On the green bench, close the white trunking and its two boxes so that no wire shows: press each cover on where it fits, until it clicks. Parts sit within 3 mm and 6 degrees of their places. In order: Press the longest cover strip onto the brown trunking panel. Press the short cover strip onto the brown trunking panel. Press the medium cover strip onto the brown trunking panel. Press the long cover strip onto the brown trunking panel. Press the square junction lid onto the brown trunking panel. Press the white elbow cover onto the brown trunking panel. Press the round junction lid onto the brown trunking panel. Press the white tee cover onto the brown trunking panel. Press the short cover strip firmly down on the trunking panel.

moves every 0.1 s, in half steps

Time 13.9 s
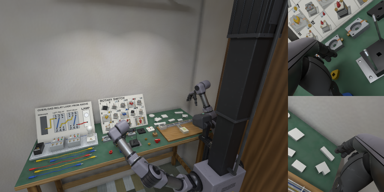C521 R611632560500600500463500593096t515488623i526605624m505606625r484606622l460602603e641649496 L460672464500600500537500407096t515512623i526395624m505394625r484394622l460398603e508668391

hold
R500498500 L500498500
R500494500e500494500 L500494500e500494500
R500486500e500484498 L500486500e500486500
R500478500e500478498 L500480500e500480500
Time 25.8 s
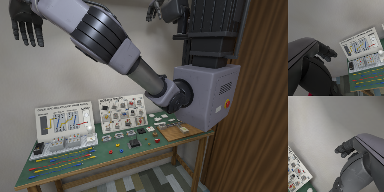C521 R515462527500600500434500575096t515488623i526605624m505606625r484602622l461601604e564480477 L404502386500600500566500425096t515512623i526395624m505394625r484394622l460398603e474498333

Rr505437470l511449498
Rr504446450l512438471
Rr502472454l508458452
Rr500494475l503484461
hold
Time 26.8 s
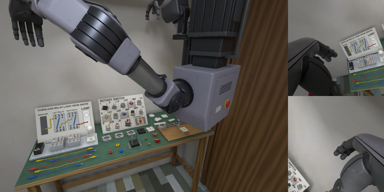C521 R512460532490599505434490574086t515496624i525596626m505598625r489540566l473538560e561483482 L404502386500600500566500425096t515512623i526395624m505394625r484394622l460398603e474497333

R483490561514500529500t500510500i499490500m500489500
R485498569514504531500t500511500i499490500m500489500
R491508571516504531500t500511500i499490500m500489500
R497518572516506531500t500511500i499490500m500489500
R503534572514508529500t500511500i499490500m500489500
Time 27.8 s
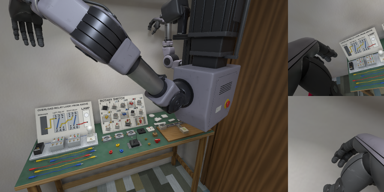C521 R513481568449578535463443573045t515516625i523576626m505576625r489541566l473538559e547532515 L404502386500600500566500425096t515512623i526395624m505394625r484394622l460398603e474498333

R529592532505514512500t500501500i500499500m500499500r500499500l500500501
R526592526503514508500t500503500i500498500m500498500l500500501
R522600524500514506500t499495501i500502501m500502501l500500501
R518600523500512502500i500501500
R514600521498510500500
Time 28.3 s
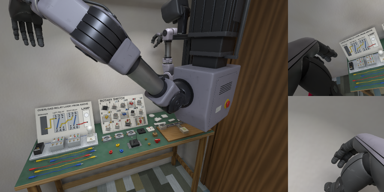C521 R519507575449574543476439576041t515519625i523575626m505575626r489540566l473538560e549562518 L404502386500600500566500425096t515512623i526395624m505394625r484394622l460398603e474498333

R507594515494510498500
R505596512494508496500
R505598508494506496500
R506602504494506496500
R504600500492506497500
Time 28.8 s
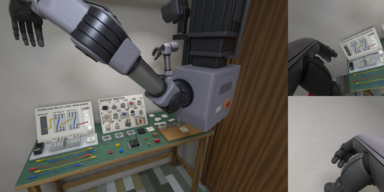C521 R521534577453577543480444580042t515519625i523575625m505575626r489540566l473538560e553585514 L404502386500600500566500425096t515512623i526395624m505394625r484394622l460398603e474498333

R504606500492506497500
R508604499492506497500
R512604495492506495500
R511596491492506495500
R511596489491506493500
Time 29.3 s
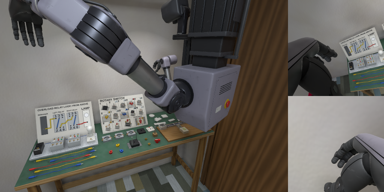C521 R524561576459582539483451585042t515519625i523575625m505575626r489540566l473538560e559605504 L404502386500600500566500425096t515512623i526395624m505394625r484394622l460398603e474498333

R511602489489504493500
R511602487489504493500
R509598485489504491500
R509600483489504489500
R509600485489504489500
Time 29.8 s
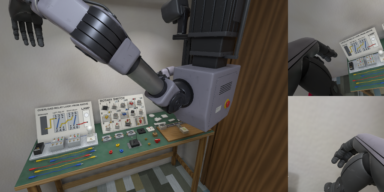C521 R527589572467589532482461590042t515519625i523575625m505575626r489540566l473538560e567619491 L404502386500600500566500425096t515512623i526395624m505394625r484394622l460398603e474498333

R511598483489504489500
R509598481489502489500
R510600479487502487500
R508600477487502487500
R508598477487500487500
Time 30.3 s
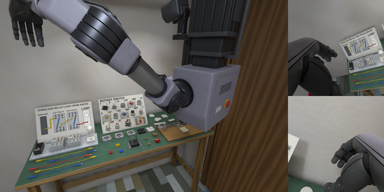C521 R530616566478595523481473594042t515519625i523575625m505575626r489540566l473538560e573628478 L404502386500600500566500425096t515512623i526395624m505394625r484394622l460398603e474498333

R510598479487500489500
R512600479487500487500
R512594475489500487500
R512594469487500487500
R511596465487498487500
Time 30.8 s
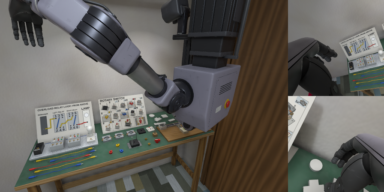C521 R534642558490599511478487597042t515519625i523575625m505575626r489540566l473538560e580633468 L404502386500600500566500425096t515512623i526395624m505394625r484394622l460398603e474498333

R511594463487498487500
R515590463487498487500
R518580467489498489500
R514562473491498491500
R507540481494498494500
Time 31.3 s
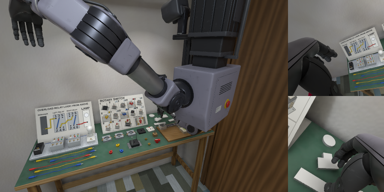C521 R538663549500600501475499597042t515519625i523575625m505575626r489540566l473538560e584635459 L404502386500600500566500425096t515512623i526395624m505394625r484394622l460398603e474498333

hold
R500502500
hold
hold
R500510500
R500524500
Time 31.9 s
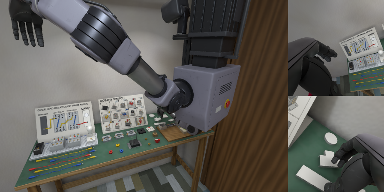C521 R538665549500600500475500597042t515519625i523575625m505575626r489540566l473538560e585635458 L404502386500600500566500425096t515512623i526395624m505394625r484394622l460398603e474498333

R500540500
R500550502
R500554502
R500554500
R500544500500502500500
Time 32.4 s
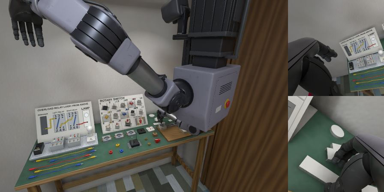C521 R538678549500600500475500597042t515519625i523575625m505575626r489540566l473538560e588636458 L404502386500600500566500425096t515512623i526395624m505394625r484394622l460398603e474498333

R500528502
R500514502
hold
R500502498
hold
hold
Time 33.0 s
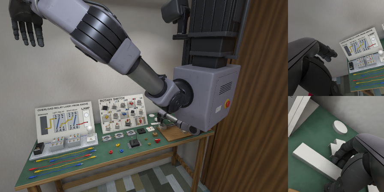C521 R538682549500600500476500597042t515519625i523575625m505575626r489540566l473538560e588636458 L404502386500600500566500425096t515512623i526395624m505394625r484394622l460398603e474498333

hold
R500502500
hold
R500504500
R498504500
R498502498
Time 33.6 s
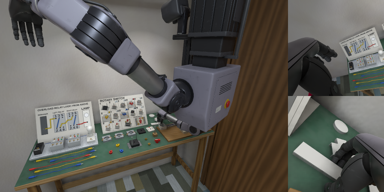C521 R537682549500600500476500597042t515519625i523575625m505575626r489540566l473538560e588636458 L404502386500600500566500425096t515512623i526395624m505394625r484394622l460398603e474498333

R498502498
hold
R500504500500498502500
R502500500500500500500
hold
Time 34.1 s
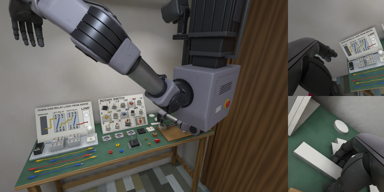C521 R537683549500600500476500597042t515518625i523575625m505575626r489540566l473538560e588636458 L404502386500600500566500425096t515512623i526395624m505394625r484394622l460398603e474498333

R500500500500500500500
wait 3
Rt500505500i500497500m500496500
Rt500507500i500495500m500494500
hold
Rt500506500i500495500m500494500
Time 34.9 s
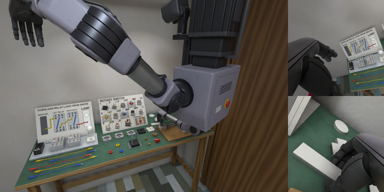C521 R537683549500600500476500597032t515524625i523571625m505570626r489540566l473538560e588636458 L404502386500600500566500425096t515512623i526395624m505394625r484394622l460398603e474498333

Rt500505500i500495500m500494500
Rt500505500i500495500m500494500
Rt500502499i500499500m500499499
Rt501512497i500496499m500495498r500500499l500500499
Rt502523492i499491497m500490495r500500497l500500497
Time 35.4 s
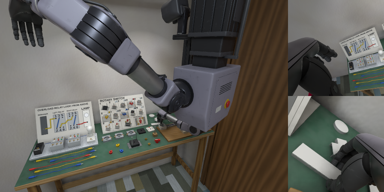C521 R537683549500600500476500597026t515526625i522568626m505567626r489540566l473538559e588636458 L404502386500600500566500425096t515512623i526395624m505394625r484394622l460398603e474498333

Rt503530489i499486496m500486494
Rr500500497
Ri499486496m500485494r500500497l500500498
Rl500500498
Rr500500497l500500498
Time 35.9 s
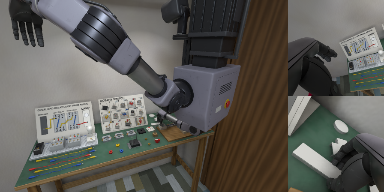C521 R537683549500600500476500597024t515528624i522568625m505567625r489540561l473538555e588636458 L404502386500600500566500425096t515512623i526395624m505394625r484394622l460398603e474498333

Rr500500497l500500498
R500492500
R500476500r500501498l500501498
R502456502
R510438503500498500500
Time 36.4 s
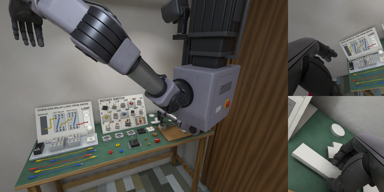C521 R538676549500600500475500597024t515528624i522568625m505567625r488541558l473538553e588636458 L404502386500600500566500425096t515512623i526395624m505394625r484394622l460398603e474498333

R528440502r500501498l500501498
R556460500500496500500
R576480500500494500500
R585492504500494500500i499485495r500502499l500501499
R583494506500494500500
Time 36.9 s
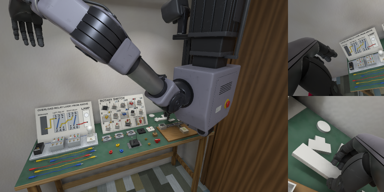C521 R555668550500600501471499596024t515528624i522567625m505567625r488543556l472540551e603638459 L404502386500600500566500425096t515512623i526395624m505394625r484394622l460398603e474498333

R581498506500494500500
R583502508500494500500
R585502506500494500500
R587500505500494500500
R583500506500494500500
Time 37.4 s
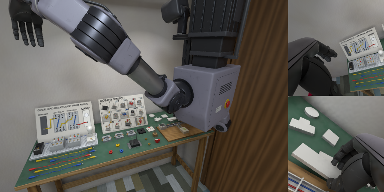C521 R577668551500600501466499594024t514528624i522567625m505567625r488543555l472540550e635632465 L404502386500600500566500425096t515512623i526395624m505394625r484394622l460398603e474498333

R581500508500494500500
R583500506502494500500
R583502504502494502500
R584506502500494502500
R570512503500494500500
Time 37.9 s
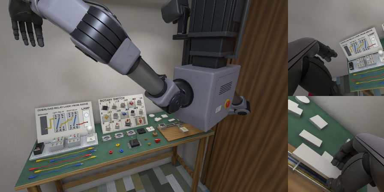C521 R600669552500600502460498592024t514528624i522567625m505567625r488543555l472540550e669606476 L404502386500600500566500425096t515512623i526395624m505394625r484394622l460398603e474498333

R540524501
R516528499
R504518500
hold
hold
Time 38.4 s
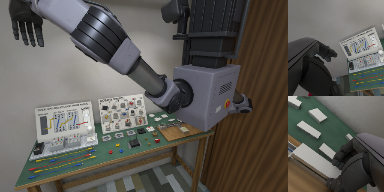C521 R603673553499600502459498591024t514528624i522567625m505567625r488543555l472540550e672602477 L404502386500600500566500425096t515512623i526395624m505394625r484394622l460398603e474498333

hold
R502502496
R502506494500500502500
R502508496
R500508500
hold
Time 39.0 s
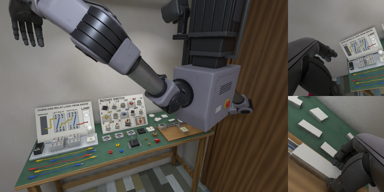C521 R603674552499600502459498591024t514528624i522567625m505567625r488543555l472540550e672603475 L404502386500600500566500425096t515512623i526395624m505394625r484394622l460398603e474498333

R500502500
hold
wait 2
R500500500500502500500
R498502498
R498502498
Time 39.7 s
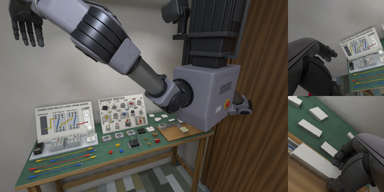C521 R603675552499600502460498592024t514528624i522567625m505567625r488543555l472540550e671604474 L404502386500600500566500425096t515512623i526395624m505394625r484394622l460398603e474498333

R500502500
R502502502
Rt505527490
R500502500
R498504500
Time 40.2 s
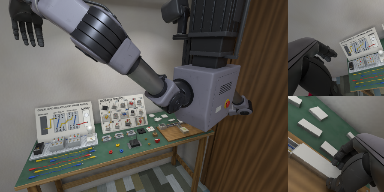C521 R603676552499600502460498592024t515528624i522567625m505567625r488543555l472540550e671605474 L404502386500600500566500425096t515512623i526395624m505394625r484394622l460398603e474498333

hold
R500504498
R500504498
R498506498
R500504498
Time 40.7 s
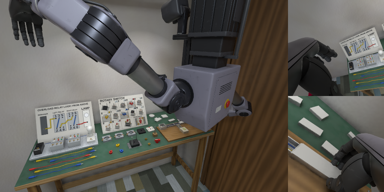C521 R603677552499600502460498592024t515528624i522567625m505567625r488543555l472540550e670606473 L404502386500600500566500425096t515512623i526395624m505394625r484394622l460398603e474498333

R500504498
R502504500
R502504500
R502504500
R500506498
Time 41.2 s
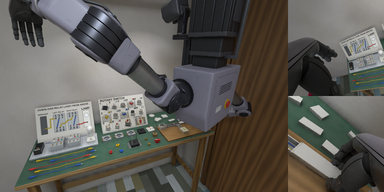C521 R603677552499600502460498592024t515528624i522567625m505567625r488543555l472540550e670607473 L404502386500600500566500425096t515512623i526395624m505394625r484394622l460398603e474498333

R500506498
R500500500
R500500498
hold
hold
Rt503527490
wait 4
R500498498
hold
R500500500
R500500498
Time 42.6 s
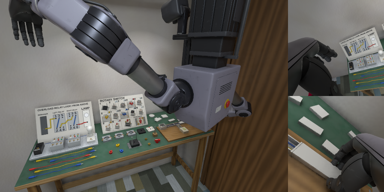C521 R603677552499600502460498592024t515528624i522567625m505567625r488543555l472540550e669607473 L404502386500600500566500425096t515512623i526395624m505394625r484394622l460398603e474498333

R500500498
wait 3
Rt503523492i499487496m500487495
Rt501510498i500495499m500494498
Rt500499500i500501500m500500501
Rm500501500
Ri500501500
Rt500499500m500501499
Rt500498500i500502500m500502500
Rt500493500i501506500m500505500r500499502l500499502
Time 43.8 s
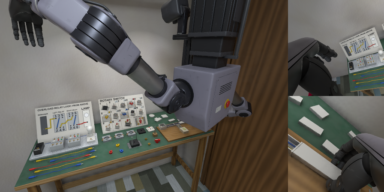C521 R603677552499600502460498592031t515525624i523571625m505570626r488543555l472540550e669607473 L404502386500600500566500425096t515512623i526395624m505394625r484394622l460398603e474498333

Ri501507500m500505500r500499505l500499504
Ri500504500r500499506l500499504
Rt500499500i500500499m500501500r500499505l500499505
Ri500498500r500499505l500499505
Ri500498500r500499504
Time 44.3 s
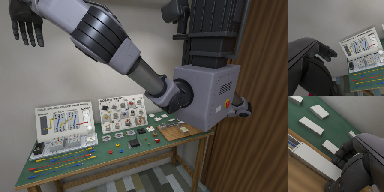C521 R603677552499600502460498592040t515520624i523575625m505574626r489541563l473538558e669607473 L404502386500600500566500425096t515512623i526395624m505394625r484394622l460398603e474498333

Rr500499504
Rr500499502l500500501
hold
R500490500
R500480500
R497470508
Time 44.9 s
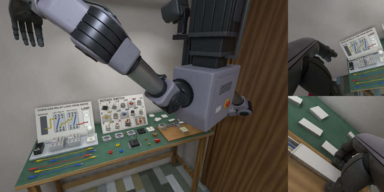C521 R603675552499600502460498592039t515520624i523574625m505574626r489540566l473538559e671605474 L404502386500600500566500425096t515512623i526395624m505394625r484394622l460398603e474497333

R489466517500502500500
R480476526500504498500
R472490532500506498500
R467500537498506500500
R469500536498504500500
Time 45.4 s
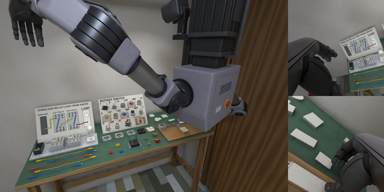C521 R598671559499600501464499593039t515520624i523574625m505574626r489540566l473538559e665610478 L404502386500600500566500425096t515512623i526395624m505394625r484394622l460398603e474498333

R469500538500506498500
R465502539500506498500
R469512534
R482526525500502500500
R493532511
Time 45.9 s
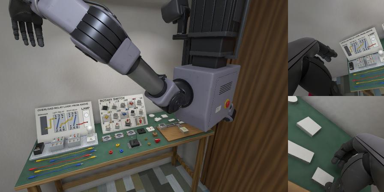C521 R590674568500600500467500594039t515520624i523574625m505574626r489540566l473538559e649622480 L404502386500600500566500425096t515512623i526395624m505394625r484394622l460398603e474497333

R496528502
R500518498
hold
hold
hold
hold
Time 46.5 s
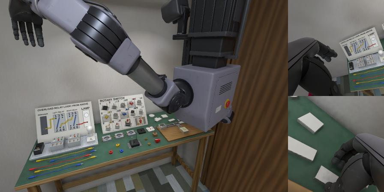C521 R590678568500600500467500595039t515520624i523574625m505574626r489540566l473538559e646624479 L404502386500600500566500425096t515512623i526395624m505394625r484394622l460398603e474498333

R500504500
R500508500
R500510500
R500510502
R500510502
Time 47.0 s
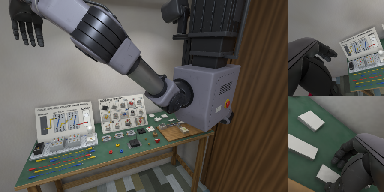C521 R590680568500600500467500595039t515520624i523574625m505574626r489540566l473538559e645625478 L404502386500600500566500425096t515512623i526395624m505394625r484394622l460398603e474498333

R498510500
R498508498
R500508500
R502508500
R502506500
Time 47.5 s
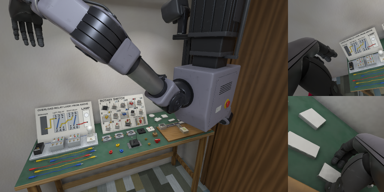C521 R590682568500600500467500595039t515520624i523574625m505574626r489540566l473538559e644626478 L404502386500600500566500425096t515512623i526395624m505394625r484394622l460398603e474498333

R500506500
hold
R498502500
R500502500t501500500
hold
R500500500
Rm500500499
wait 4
Rt500503500i500497500m500498501
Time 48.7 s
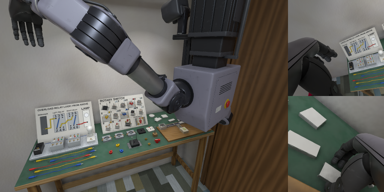C521 R590683568500600500467500595039t515520624i523574625m505574625r489540566l473538559e643626478 L404502386500600500566500425096t515512623i526395624m505394625r484394622l460398603e474498333

Rt500505500i500496500m500496501
Ri500496500
Rt500505500i500496500m500495500
Rt500504500i500496500m500494500
Rt500504500i500496500m500494500
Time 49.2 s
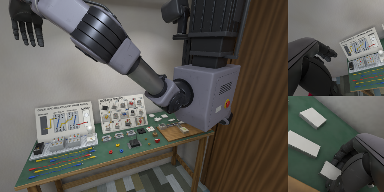C521 R590683568500600500467500595028t515525625i522568625m505567626r489540566l473538559e643626478 L404502386500600500566500425096t515512623i526395624m505394625r484394622l460398603e474498333

Rt500499500i500495500m500499500
Rt500506499i500498500m500497499
Rt501517495i500494498m500493496r500500498l500500498
Rt502528491i499490497m500488495r500500497
Rt503529490i499487496m500487494l500500497
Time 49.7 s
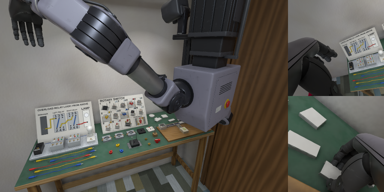C521 R590683568500600500467500595025t515527624i522567625m505566625r489540564l473538557e643626478 L404502386500600500566500425096t515512623i526395624m505394625r484394622l460398603e474498333

Rm500486494r500500497
Ri499486496r500500497l500500498
Rl500500498
Rr500500497l500500498
R500492498
R500478498r500501497l500501498
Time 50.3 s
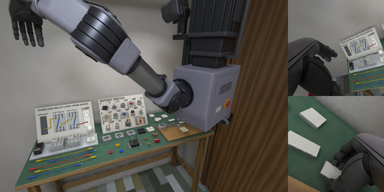C521 R590682568500600500467500595024t515527624i522566625m505566625r489540559l473538554e644626478 L404502386500600500566500425096t515512623i526395624m505394625r484394622l460398603e474498333

R500462498
R500446496500498498500
R499446490500490500500m500486495r500501498l500501498
R497462482500478500500
R496480472498470500500
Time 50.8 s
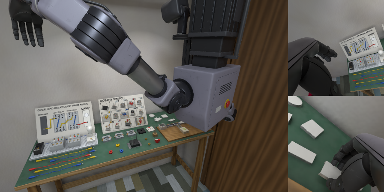C521 R589670566500600501460499592024t515527624i522566625m505566625r488542556l472540551e652620480 L404502386500600500566500425096t515512623i526395624m505394625r484394622l460398603e474498333

R494492470498466500500
R494498472498464500500
R492498473498464502500
R492498473500466502500
R492498473500466502500
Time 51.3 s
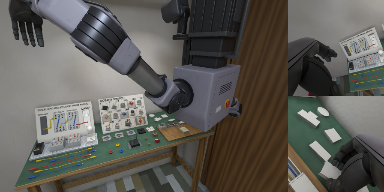C521 R587669558500600501433499574024t515527624i522566625m505566625r488542556l472540551e661612482 L404502386500600500566500425096t515512623i526395624m505394625r484394622l460398603e474498333

R494500470498464500500
R494500470498464500500
R496502470498466502500
R496502470500466502500
R498500470500464500500
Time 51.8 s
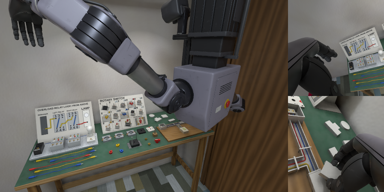C521 R586669550499600500413499549024t515527624i522566625m505566625r488542556l472540551e667604485 L404502386500600500566500425096t515512623i526395624m505394625r484394622l460398603e474497333

R496500468498464500500
R496500468498464500500
R496500470498466500500
R494500472498466502500
R492500471498466502500
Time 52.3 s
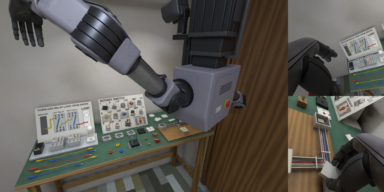C521 R585669542499600500402499517024t515527624i522566625m505566625r488542556l472540551e669599489 L404502386500600500566500425096t515512623i526395624m505394625r484394622l460398603e474497333

R494500470500466500500
R494498470500466500500
R492498473498466500500
R492498473498464500500t505528490r500501500l500501500
R494500470498464500500
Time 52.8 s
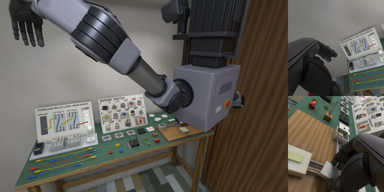C521 R583669534499600499401499485024t515527624i522566625m505566625r488542556l472540551e667601491 L404502386500600500566500425096t515512623i526395624m505394625r484394622l460398603e474497333

R494502468498466500500
R494508470498470500500
R493516481500478500500
R495520490500488500500
R498512496t502527490i499486495
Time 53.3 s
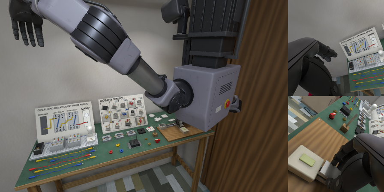C521 R581672528499600499407498462024t516527624i522566625m505566625r488543556l472541551e662608488 L404502386500600500566500425096t515512623i526395624m505394625r484394622l460398603e474498333

hold
hold
hold
R500500500500498500500
R500502504500492500500
